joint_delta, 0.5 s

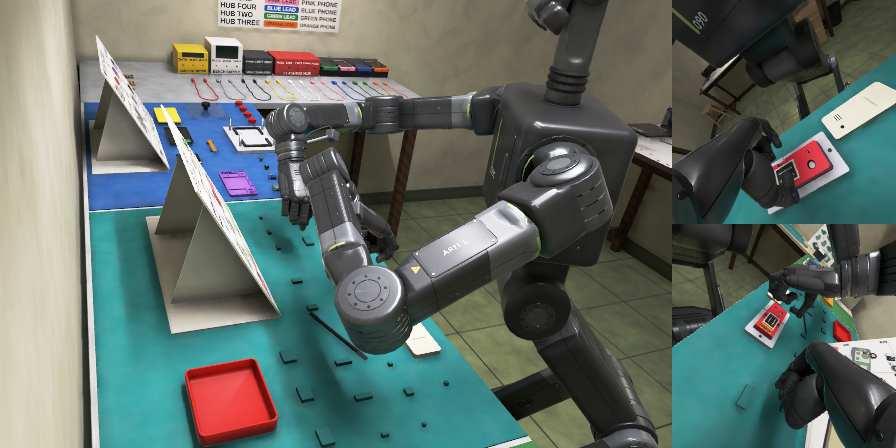R joints 73 28 -73 83 106 -81 -69, 446 -53 60, 0 -1 -100, -50 87 -1, 0, tips 21 44 80, 18 47 124, 6 44 75, -10 40 66, -23 38 60. L joints 60 30 -65 110 102 -97 -73, 296 63 60, 0 1 -100, 87 49 0, 23, tips 16 -20 106, 16 -73 108, 7 -44 74, -10 -40 64, -22 -40 59. Torso joints 278. Base. Camera 306 993 634, 6 -88 -47, -99 -13 12

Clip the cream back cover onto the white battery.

Rt500501500i500501500m500500500r500500500l500500500 L499505504506503500499499t500500500i500500500m500500500r500500501l501501501 B500500500
